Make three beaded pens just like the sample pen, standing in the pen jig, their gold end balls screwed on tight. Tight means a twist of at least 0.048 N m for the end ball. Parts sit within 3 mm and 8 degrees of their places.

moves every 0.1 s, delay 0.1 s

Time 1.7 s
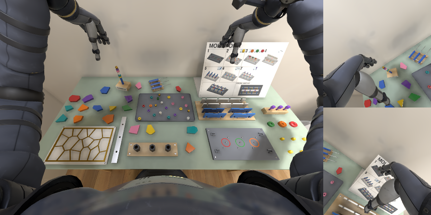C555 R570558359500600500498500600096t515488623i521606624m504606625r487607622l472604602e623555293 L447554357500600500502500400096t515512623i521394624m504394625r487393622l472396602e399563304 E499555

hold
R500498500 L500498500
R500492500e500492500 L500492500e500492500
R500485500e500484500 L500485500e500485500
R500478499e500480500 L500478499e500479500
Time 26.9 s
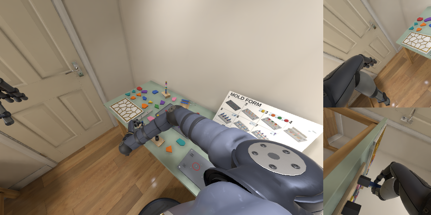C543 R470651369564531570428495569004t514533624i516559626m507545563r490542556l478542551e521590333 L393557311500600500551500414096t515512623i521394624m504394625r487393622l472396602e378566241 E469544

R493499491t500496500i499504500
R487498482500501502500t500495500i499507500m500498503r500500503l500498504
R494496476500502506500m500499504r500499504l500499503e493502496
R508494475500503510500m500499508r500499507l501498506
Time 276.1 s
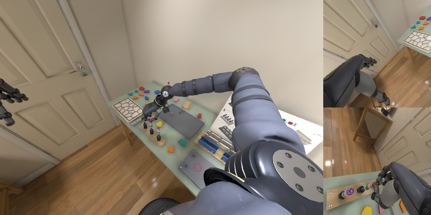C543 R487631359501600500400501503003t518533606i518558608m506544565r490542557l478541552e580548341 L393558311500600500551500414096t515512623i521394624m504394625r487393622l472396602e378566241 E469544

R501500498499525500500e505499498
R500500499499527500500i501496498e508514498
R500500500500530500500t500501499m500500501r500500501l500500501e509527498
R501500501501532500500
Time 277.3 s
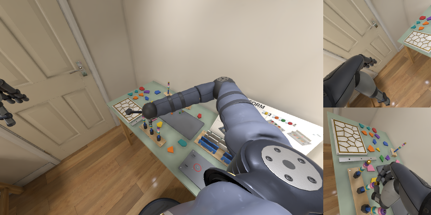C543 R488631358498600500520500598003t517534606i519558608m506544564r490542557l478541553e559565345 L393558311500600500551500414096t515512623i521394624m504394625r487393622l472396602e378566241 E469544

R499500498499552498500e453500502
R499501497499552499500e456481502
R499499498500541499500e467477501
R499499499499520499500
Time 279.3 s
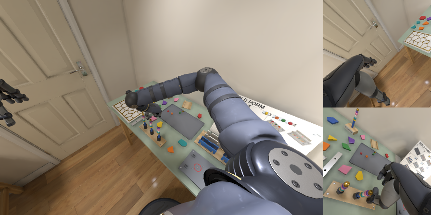C543 R494624364500600500576500565012t518528607i517566608m506544572r490541564l479539558e553552347 L393557311500600500551500414096t515512623i521394624m504394625r487393622l472396602e378566241 E469544

R526502523500481500500r500500502
R526504522500481500500
R526505522501481500500m500500501
R526506523501481500500e535497491
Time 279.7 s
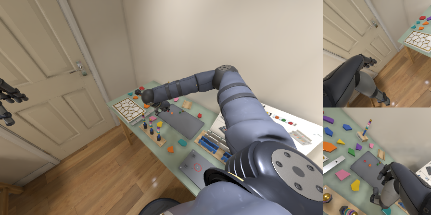C543 R505626374500600499554501584012t518528607i518566607m506544574r490540566l478539559e570551344 L393557311500600500551500414096t515512623i521394624m504394625r487393622l472396602e378566241 E469544

R525507523500481500500
R525508522500481500500
R525509521500481501500
R525510522501481501500
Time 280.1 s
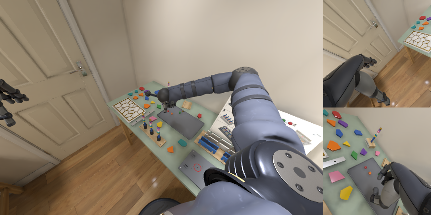C543 R518630385500600499525501597012t518528607i518566607m506543574r490540566l478539559e584552339 L393558311500600500551500414096t515512623i521394624m504394625r487393622l472396602e378566241 E469544

R525511522501481500500
R525512521500481500500
R524513521500481500500e519501488
R523514521500481500500e516501490
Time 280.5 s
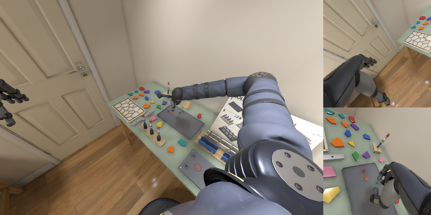C543 R528635394500600499496501600012t518528607i518566607m506543574r490540566l478539559e594554334 L393558311500600500551500414096t515512623i521394624m504394625r487393622l472396602e378566241 E469544

R523515521500481501500e512503492
R523517520500481501500e509505494
R523517519500480500500e505505497
R521517518501481500500e501509499
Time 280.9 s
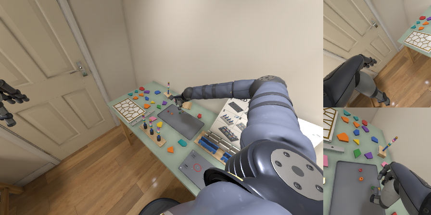C543 R537641401500600499471501596012t518528607i518566607m506543574r490540566l478539559e597555331 L393558311500600500551500414096t515512623i521394624m504394625r487393622l472396602e378567241 E469544

R518516516501484500500e499509500
R516516515500485500500
R515517514500485500500
R513517513501485500500e496521500
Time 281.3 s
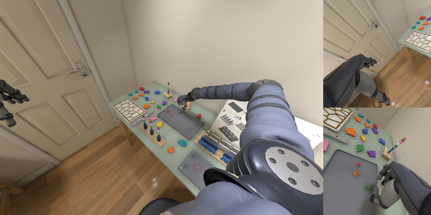C543 R545650409500600499447501585012t518528607i518566607m506543574r490540566l478539559e595560333 L393558311500600500551500414096t515512623i521394624m504394625r487393622l472396602e378567241 E469544

R512519511501486500500e496529499
R510521509500486500500e492531500
R507520506500487500500
R504512502501492500500
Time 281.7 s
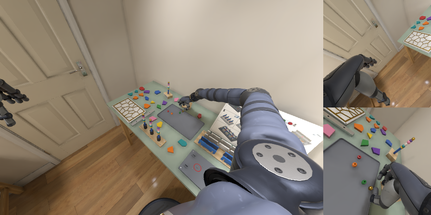C543 R549657413500600499433501574012t518528607i518566607m506543574r490540566l478539559e592572333 L393558311500600500551500414096t515512623i521394624m504394625r487393622l472396602e378566241 E469544

hold
hold
hold
R499509499
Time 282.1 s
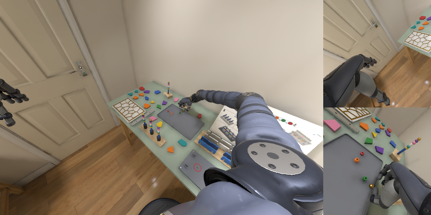C543 R550659413500600500429500571012t518528607i518566607m506543574r490540566l478539559e592573333 L393558311500600500551500414096t515512623i521394624m504394625r487393622l472396602e378566241 E469544

R499519499500499501500
R499521499
R501516500
R500508500
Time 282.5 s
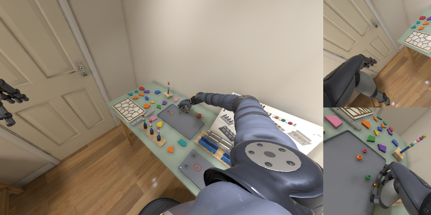C543 R550666413499600500429500570012t518528607i518566607m506543574r490540566l478539559e589578333 L393558311500600500551500414096t515512623i521394624m504394625r487393622l472396602e378566241 E469544

hold
hold
Rt500504499i500496500
Rt500505499i500495500
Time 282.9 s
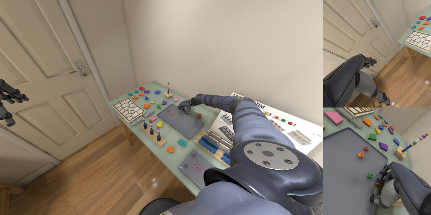C543 R550667413499600500429500570011t518529607i518565607m506543574r490540566l478539559e589579333 L393558311500600500551500414096t515512623i521394624m504394625r487393622l472396602e378566241 E469544

Rt500504500
Rt500502500i501495500
Rt500501500i501495500
Rt500502500i501495500
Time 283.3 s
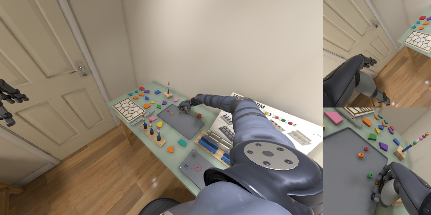C543 R550667413499600500429500570004t518533607i518559608m506543574r490540566l478539559e589579333 L393558311500600500551500414096t515512623i521394624m504394625r487393622l472396602e378566241 E469544

Rt500499499i500499499
Rt500502498i500498498m500500497r500500497l501500498
hold
Rt500504499i500497499m500500497r500500497l501500497
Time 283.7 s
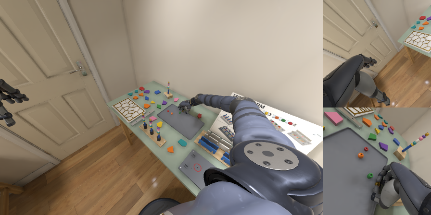C543 R550667413499600500429500570003t518533606i518558607m507544572r490540564l479539558e589579333 L393558311500600500551500414096t515512623i521394624m504394625r487393622l472396602e378566241 E469544

Rm500500497r500500497
Ri501496499m500500497r500500497l500500498
Rt501503499m500500497r500500497l500500498
Rt501504499i501496498m500500497r500500497l500500498
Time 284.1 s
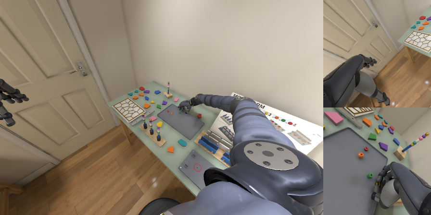C543 R550667413499600500429500570003t518534606i519558608m507544568r490540560l479539555e589579333 L393558311500600500551500414096t515512623i521394624m504394625r487393622l472396602e378566241 E469544

hold
Rm500500497r500501498l500501498
hold
R500498500
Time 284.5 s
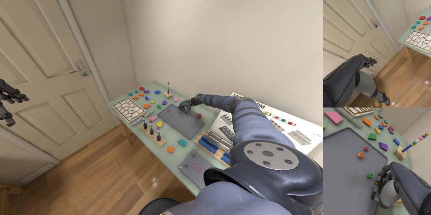C543 R550667413499600500429500570003t518534606i519558608m507544565r490541558l479540553e589579333 L393558311500600500551500414096t515512623i521394624m504394625r487393622l472396602e378566241 E469544

R500488499500499500500m500501499r500502499l500501499
R498476498500496500500
R493467491500489500500
R487464483500484500500e516479495
